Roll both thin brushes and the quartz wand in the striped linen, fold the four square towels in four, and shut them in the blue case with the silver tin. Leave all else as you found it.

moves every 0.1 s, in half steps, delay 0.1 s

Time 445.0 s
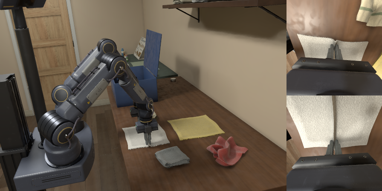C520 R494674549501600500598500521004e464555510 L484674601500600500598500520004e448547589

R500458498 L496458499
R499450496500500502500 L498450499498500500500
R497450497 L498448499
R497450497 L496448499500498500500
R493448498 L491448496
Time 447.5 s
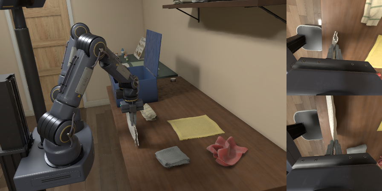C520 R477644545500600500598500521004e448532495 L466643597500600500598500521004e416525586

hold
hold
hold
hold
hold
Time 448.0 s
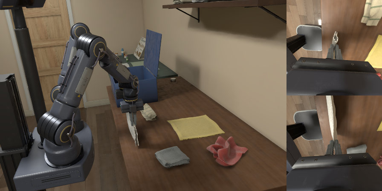C520 R477644545500600500598500521004e448532495 L466644597500600500598500521004e416525586

hold
hold
hold
hold
hold
hold
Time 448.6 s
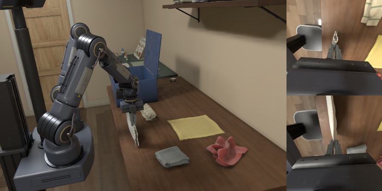C520 R477644545500600500598500521004e448532495 L466644597500600500598500521004e416525586

hold
R506506499 L506504500
R515512500500502500500 L515512502
R523520502499502504500 L526520504499500504500
R530524505498500507500 L531522507500500506500
R534526506498500509500 L533524508498500509500
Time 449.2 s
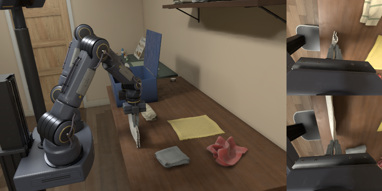C520 R481647546498600499598502520004e450535496 L470647598498600499598502521004e421527586

R534526506498500509500 L533524506498500509500
R532524504499500511500 L533524506499500511500
R533524506499500511500 L533524506499500511500
R533524506497500511500 L533526506497500511500
R532526504497500511500 L533524506497500511500
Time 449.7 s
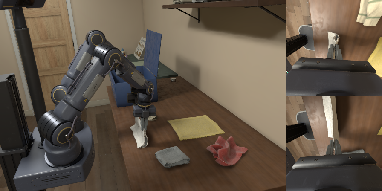C520 R490654548489599498597512520004e461544500 L479654600489599497597512520004e435535585

R530524505497500513500 L531524507499500513500
R530524505497500513500 L533524506499500513500
R533526506497500513500 L533526506497500513500
R533526506497500513500 L531526507497500513500
R530526505497500513500 L531526507497500513500
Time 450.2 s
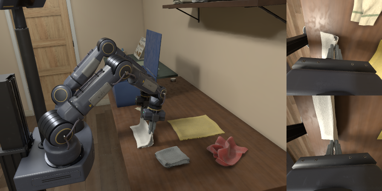C520 R499661550477597495595524520004e470557503 L488661602477597495595523520004e448547586

R530524505497500513500 L530524505497500513500
R533526506497500513500 L531524507497500513500
R532526504497500511500 L531526507497500511500
R530528505499500511500 L533526506499500511500
R530526505499500511500 L530526505499500511500
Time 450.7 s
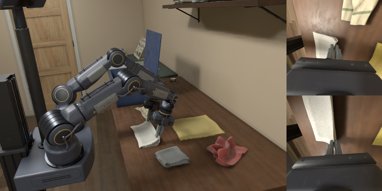C520 R508668552466594492592535519004e478574507 L497668604466594492592535519004e458561587

R524522504499500511500 L524522504499500511500
R517516502498500507500 L517516504498500509500
R506506500499500504500
R500500498 L500500500
R497498497
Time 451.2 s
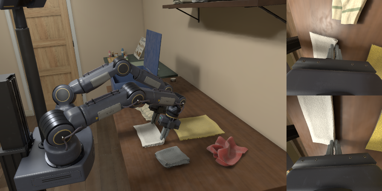C520 R513672553460591491589541519004e480590511 L502672605460591491589541519004e464574588

hold
R499498496500500500514 L498498499500500500514
R497496497500500500509 L498496499500500500510
R497494497500500500519 L498492499500500500520
R498492499 L498492499
R498492499500500500510 L500492498502500500518
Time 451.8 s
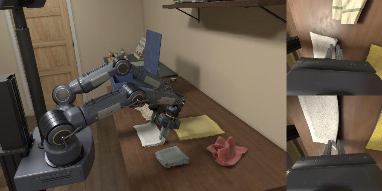C520 R513672553460591492589541519014e480589510 L502671605460591491589541519017e464574588

R498492499 L500492498
R498492499 L498492499
hold
hold
hold
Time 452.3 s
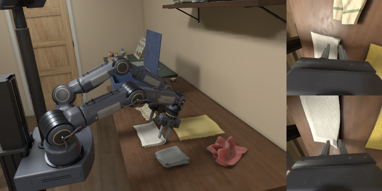C520 R513670553460591492589541519027e480589510 L502670605460591492589541519028e464573588

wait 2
R499494496501500498500 L501488498501502496500
R500490498500500494500 L503478497501502489500
R502482500502500491500 L506464499502502483500
R502478500503500489500 L506458499503504479503
R503472497503500487500 L504460493503514479500
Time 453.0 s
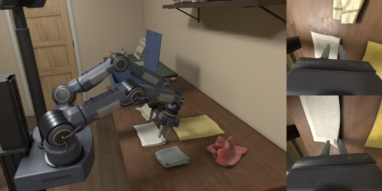C520 R513669553463593492591538519027e480585510 L503667605466594493592535518028e461567587

R505468495504500484500 L498468486501524481507
R507466488504500484500 L496478483500532484500
R507466480504500483500 L493484481499534488510
R505466472504500483500 L493486479497534488500
R503468464502500485500e481440476 L491486482497534488504
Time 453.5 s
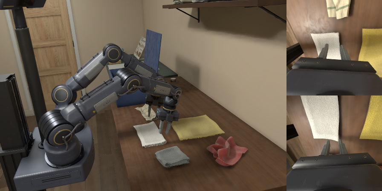C520 R515661551476597495595525520027e477570505 L503659602481598498598519498038e454554586

R504470458503500487500 L491486482499534488500
R504472458503500487505 L491488480499536488503
R506472457503500487500 L491488480497534488500
R504470458503500487500 L491486480497534488504
R502472458503500487500 L491486482499534488500
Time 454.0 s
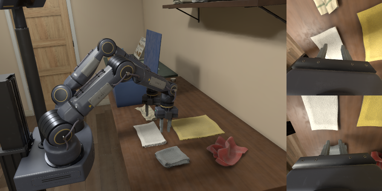C520 R517654541489599498597511520027e472555497 L501656597492600500594508466045e447546586

R502472458503500487505 L493488479499536490500
R502474458501500489497 L490492476499536494500
R501476454502500491500 L489498474499536496503
R496480453 L489502472500536498500
R492482452500500498500 L488504470500536500500
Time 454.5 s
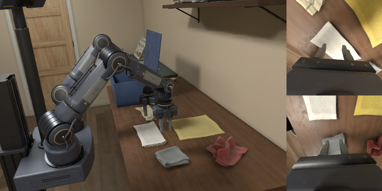C520 R517647530499600500598501520030e467545488 L499654592500600500578501438052e442541587

R492484452 L488504470500536500500
R492484452 L487504472500536500503
R490486453 L489504472500536500500
R490486451 L488506470500536500500
R490486453 L488506470500536500500
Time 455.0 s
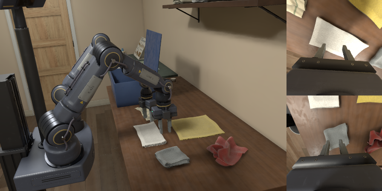C520 R516643518500600500598500520029e463539480 L496656584500600501554501416055e442541587

R492484451 L486504470498536500500
R491486457 L488504476500532500500
R492488467 L491502480500526500505
R494492475 L494502485500520500500
R495494481 L495502489500514500500
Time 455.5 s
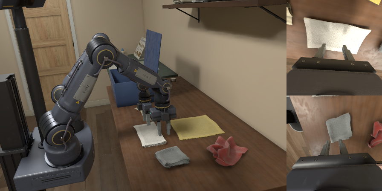C520 R514640507500600500598500520029e460535472 L494657578500600500526501404055e442541587

hold
L497498497500502500497
L498498500
hold
hold
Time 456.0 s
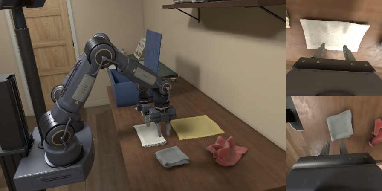C520 R513639504500600500598500520029e459534470 L493658576500600500520501402057e442541587

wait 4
R498498500
hold
hold
L500506502
L502512501
L507520502e515518511
L511526501500500498500e519522510
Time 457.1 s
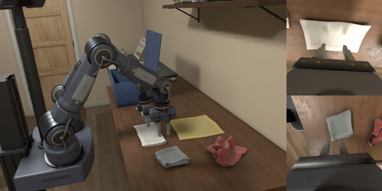C520 R513639504500600500598500520029e459534471 L494659576500600500520500402057e443542587

L511536503498498499500e526528504
L509542502e529530499
L506538500e525528500
L502532500
L498526500
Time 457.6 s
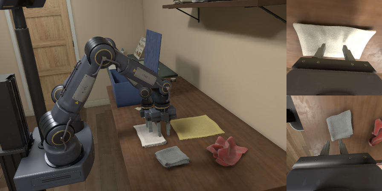C520 R513639504500600500598500520029e459534470 L496669577500600499521499402057e449548588

L498518500
L498508500
L498502500
hold
hold
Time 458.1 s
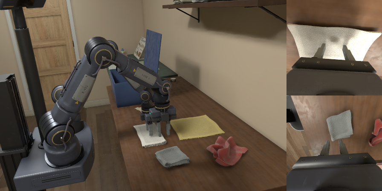C520 R513639504500600500598500520029e459534470 L496673577500600499521499402057e451551588

L498500499
L498502499
L498504499
L498506500
L500506500
L500506500
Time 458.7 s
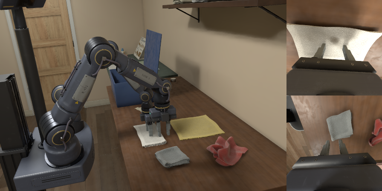C520 R513639504500600500598500520029e459534470 L496674577500600499521499402057e451551587

L498506500500500500494
L498508500
hold
hold
hold
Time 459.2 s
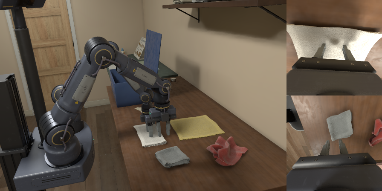C520 R513639504500600500598500520029e459534470 L496675577500600499521499402057e452552587

hold
L498504500500500500493
hold
L498504499
hold
L498504499500500500493
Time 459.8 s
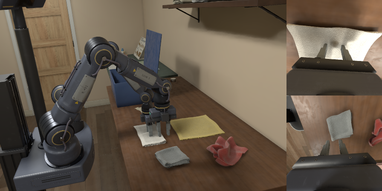C520 R513639504500600500598500520029e459535470 L496675577500600500521500402045e452552587

hold
hold
hold
L498506500500500500493
hold
L498504500
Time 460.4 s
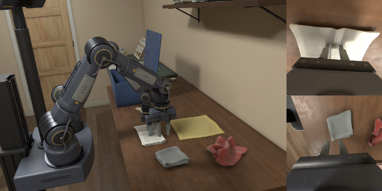C520 R513639504500600500598500520029e459535470 L497675577500600500521500402032e452552587

hold
L498504500500500500493
hold
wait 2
L498506499500500498493
hold
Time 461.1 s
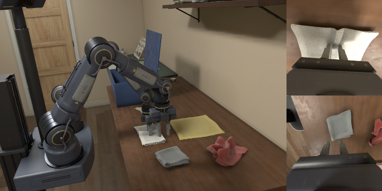C520 R513639504500600500598500520029e459535470 L497675577500600500521500402026e452552587

L496504499500500500500
hold
L498504500500500500492
hold
L496506499
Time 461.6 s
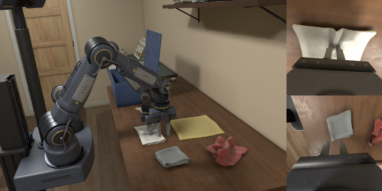C520 R513639504500600500598500520029e459535470 L497675577501600500521500402015e452552587

hold
L498504499500500502494
hold
L498506500500500500500
hold
L496504501500500500495
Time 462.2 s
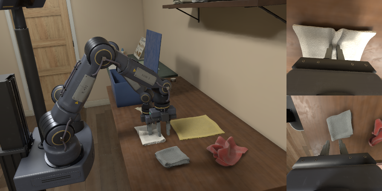C520 R513639504500600500598500520029e459535470 L497675577500600500521500402013e452552587

hold
hold
L498506499
hold
hold
L498504500500500500492
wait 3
L496506501500498500496
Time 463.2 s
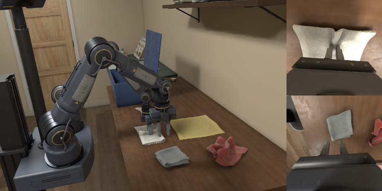C520 R513639504500600500598500520029e459535470 L497675577500600500520500402010e452552587

hold
hold
L498496500500500500500
L498490500
L496484499
L496474499
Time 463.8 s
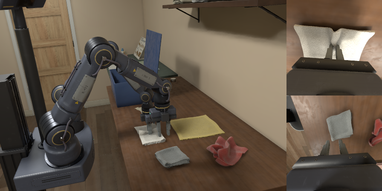C520 R513639504500600500598500520029e459535470 L497674577500600500521500402010e452552587

L498464499
L498456500
L498454499
L500454498
L501454496
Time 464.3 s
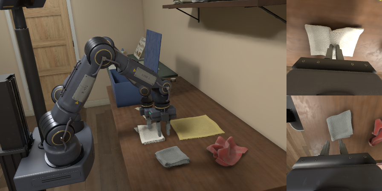C520 R513639504500600500598500520029e459534470 L496664577500600500521500402010e447546587

L502454493
L506456490
L507458488
L511458485
L514460480
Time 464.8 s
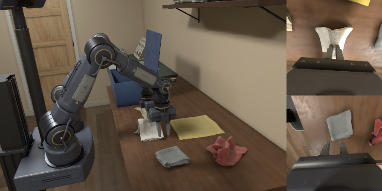C520 R513639504500600500598500520029e459535470 L498652575500600500521500402010e442541587

L514466476
L517470471
L519476468
L520482466
L517488469
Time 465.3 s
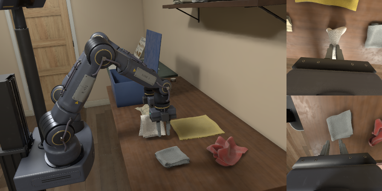C520 R513639504500600500598500520029e459535470 L503645568500600500521500402010e441539583

L513492472
L511494479
L507494486
L502496493
hold
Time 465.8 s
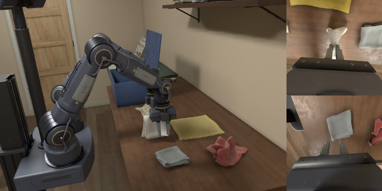C520 R513639504500600500598500520029e459534470 L506643562500600500521500402010e443540580

hold
hold
hold
hold
hold
